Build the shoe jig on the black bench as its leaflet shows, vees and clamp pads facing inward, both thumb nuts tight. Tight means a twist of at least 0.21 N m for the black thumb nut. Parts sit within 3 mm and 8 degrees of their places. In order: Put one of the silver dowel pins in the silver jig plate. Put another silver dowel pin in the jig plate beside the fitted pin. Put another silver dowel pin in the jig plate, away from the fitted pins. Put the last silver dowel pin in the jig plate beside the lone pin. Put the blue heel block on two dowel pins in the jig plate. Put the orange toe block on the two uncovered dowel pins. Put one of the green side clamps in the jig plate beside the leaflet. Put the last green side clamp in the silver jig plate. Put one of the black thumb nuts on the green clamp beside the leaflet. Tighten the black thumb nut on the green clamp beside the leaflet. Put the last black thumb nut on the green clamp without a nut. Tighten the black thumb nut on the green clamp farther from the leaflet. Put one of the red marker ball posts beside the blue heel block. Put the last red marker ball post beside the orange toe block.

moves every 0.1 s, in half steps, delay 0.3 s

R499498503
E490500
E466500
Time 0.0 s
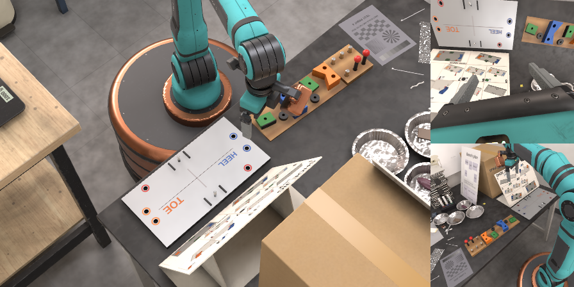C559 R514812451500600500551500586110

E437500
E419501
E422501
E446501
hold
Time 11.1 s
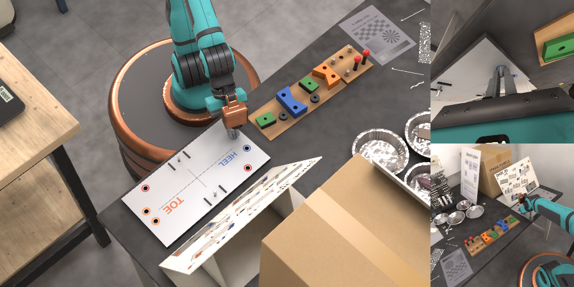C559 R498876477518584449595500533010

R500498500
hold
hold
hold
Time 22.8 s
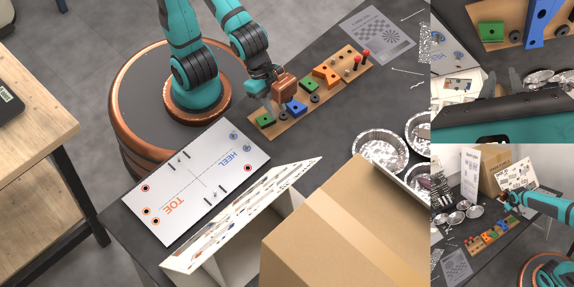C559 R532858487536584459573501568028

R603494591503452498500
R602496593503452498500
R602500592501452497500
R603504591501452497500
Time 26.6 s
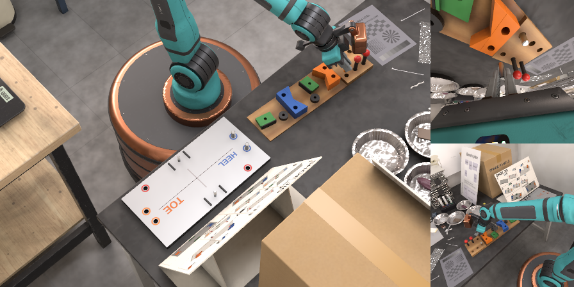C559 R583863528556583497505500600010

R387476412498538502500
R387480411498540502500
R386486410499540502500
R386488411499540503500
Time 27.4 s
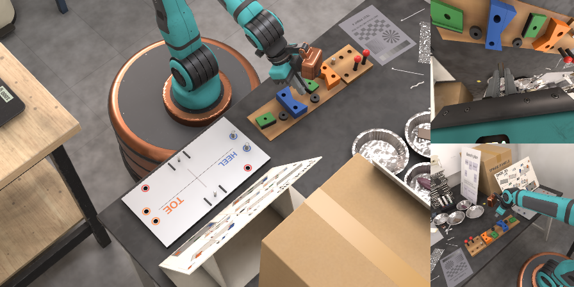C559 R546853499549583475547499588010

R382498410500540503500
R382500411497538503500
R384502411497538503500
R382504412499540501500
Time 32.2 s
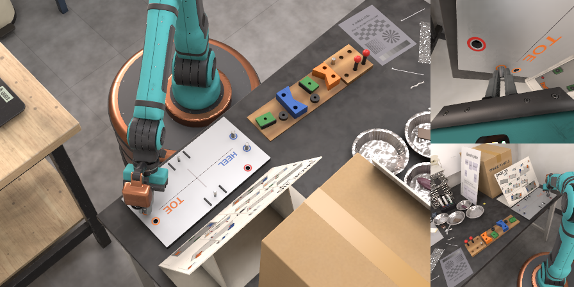C559 R437876418491583445599500484010

hold
hold
hold
R498484502
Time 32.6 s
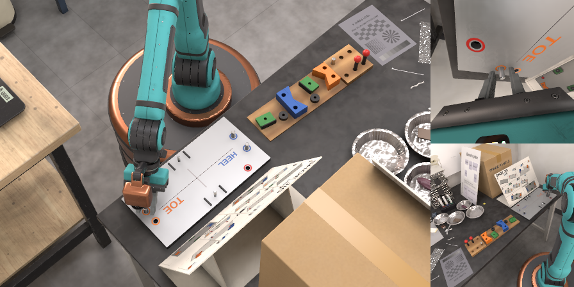C559 R437876418491583445599500483028

R501468504500498500500
R508448509500496500500
R517438519500492500500
R541436538502486498500
R561440558502478498500
R582450574502470500500
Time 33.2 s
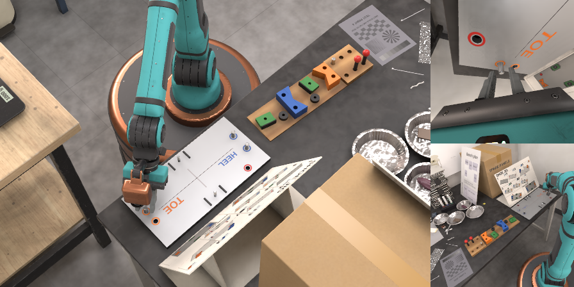C559 R438872418491583445599500484028

R594458584502464500500
R600464590502462500500
R601470593502460498500
R603474596502460498500
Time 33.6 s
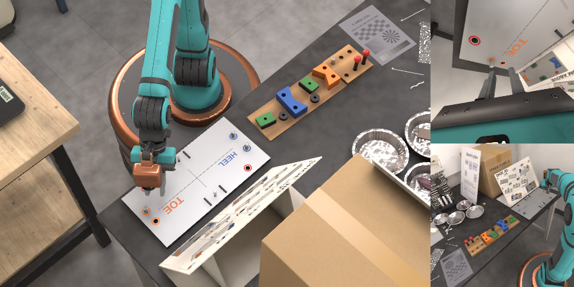C559 R447862427498584445600500496028

R604478596502460498500
R604480595502460498500
R603484597502460499500
R604486596503460499500
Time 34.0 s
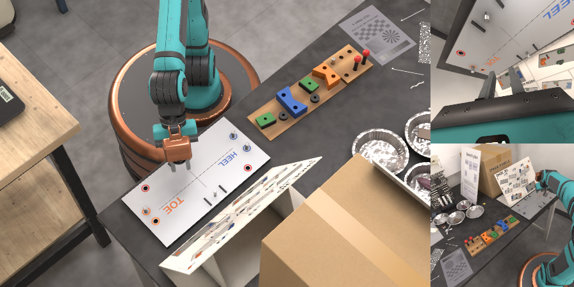C559 R465856442510584447598500519028

R604486596503460499500
R603488596503460499500
R602490597503460499500
R602492598503460499500
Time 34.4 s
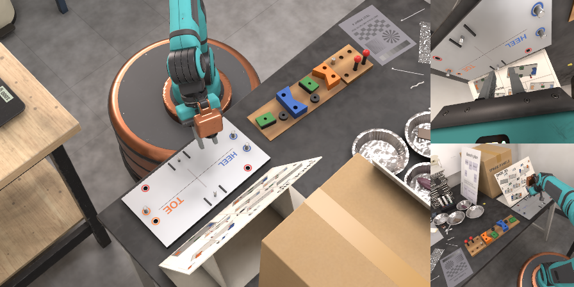C559 R483853459522585451591501542028

R602492598503460500500
R604494597503460500500
R603494597503460500500
R603496598503460500500
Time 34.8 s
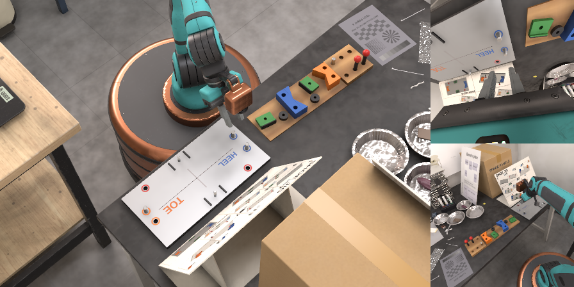C559 R501852476532585459578501562028

R602498597503460500500
R602500598503460500500
R602502597503460501500
R602502597502460499500
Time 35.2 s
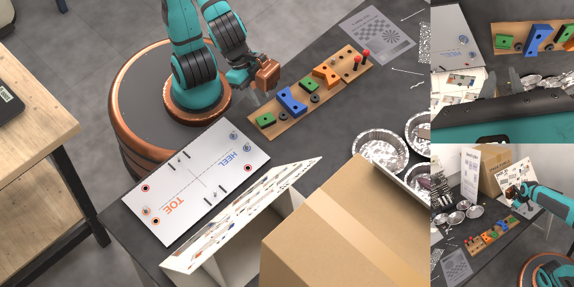C559 R520851493539586468562501579028

R602504598504460498500
R602508598504460498500
R602510598503460501500
R602512595503460501500
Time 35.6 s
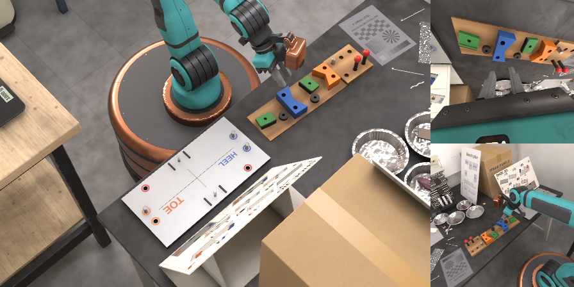C559 R538851510545587478541501591028

R598516593502462500500
R592522586502464500500
R581524578502468500500
R567530561502476500500
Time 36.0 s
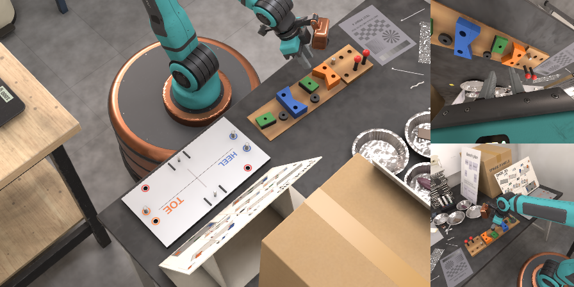C559 R555853527547588490519501598028

R550534546502482500500
R532536528
R516530514502494498500
R506520504
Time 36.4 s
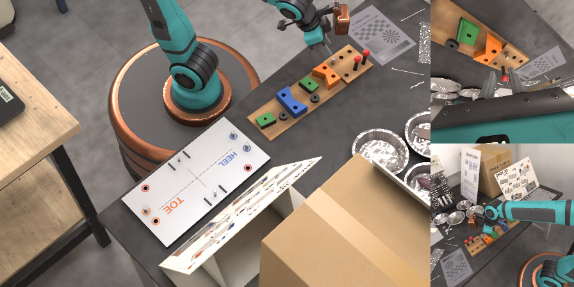C559 R570857540548588499500501600028

hold
hold
hold
hold
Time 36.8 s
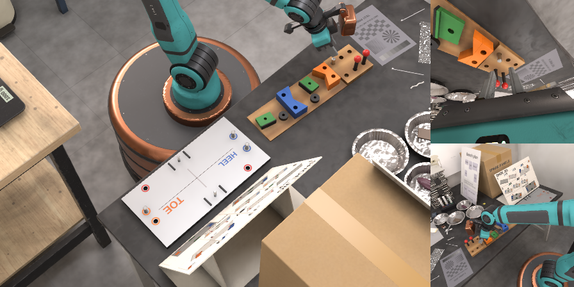C559 R574862544548588503495500600028

hold
hold
R498498500
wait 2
R502520498
R508542496
R510558497500500502500
R508556498
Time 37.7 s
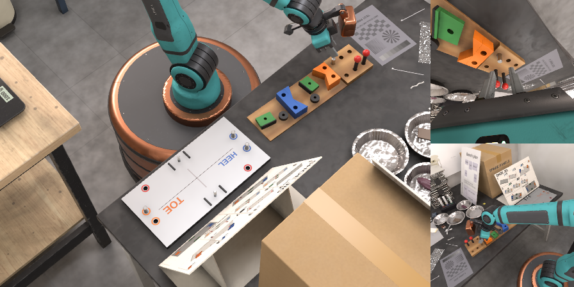C559 R574863543548588503495500600028

R504542502
R502528502
R500514502
hold
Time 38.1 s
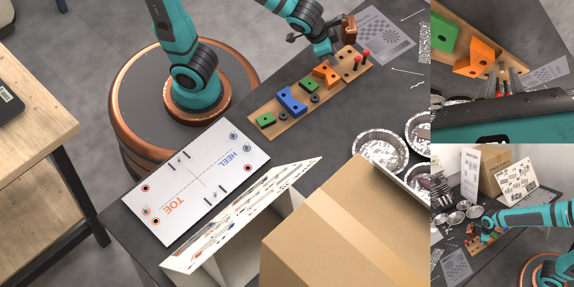C559 R576873543547588503495500600028

hold
R500498500500500500472
hold
hold
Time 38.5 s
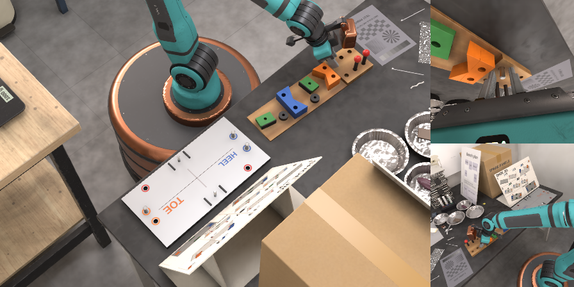C559 R576875543547588503495500600028

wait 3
R498484502
R496466500
R492446494498502500500
R483436485500506500500
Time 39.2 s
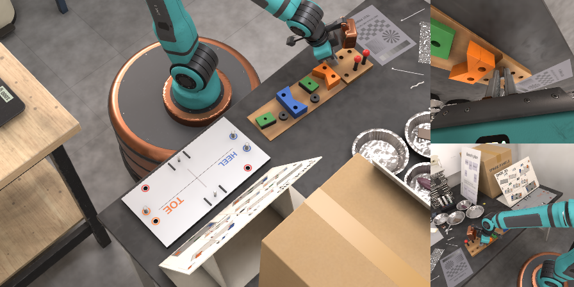C559 R577875543547588503495500600010

R462440462500516500500
R438446439500524500500
R419458417500532500500
R408466406498534500500
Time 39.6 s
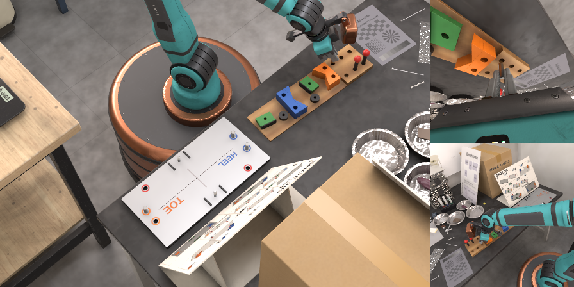C559 R576868542547588502496500600010

R403476401498536500500
R401480399498538500500
R401484400498540502500
R400486398499540502500
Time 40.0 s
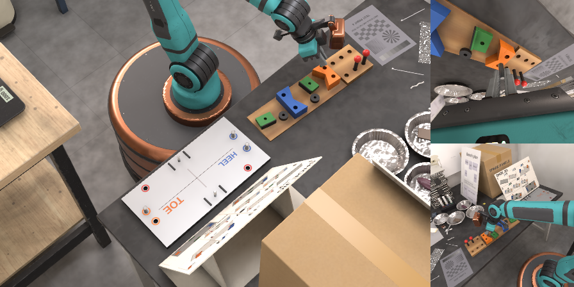C559 R563860529548588495512499599010

R399490399499540502500
R398492397498538501500
R397492399498538501500
R397494398496538502500
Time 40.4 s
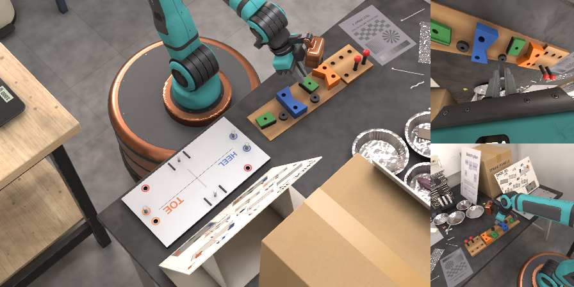C559 R546857511545588484535499594010

R397496398498540504500
R397498398499540503500
R398498399500540503500
R396498399498538501500
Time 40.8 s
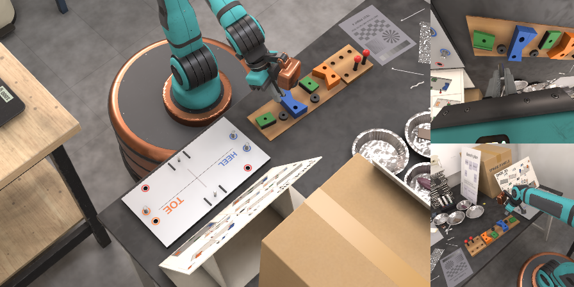C559 R529856494541588474555499584010

R397500400499538501500
R396502397499540501500
R395502398499540502500
R395504400499540502500
